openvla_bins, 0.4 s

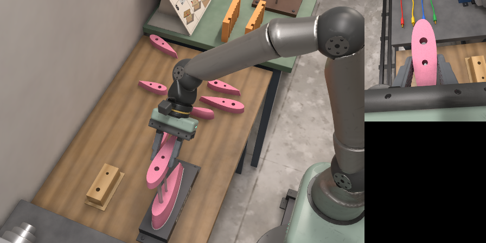R -48 95 1083, -28 94 20, -91 -33 24, 38. Base. Camera 1985, -2 -58 -81

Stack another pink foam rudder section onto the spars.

128 132 134 128 127 127 65 128 128 128
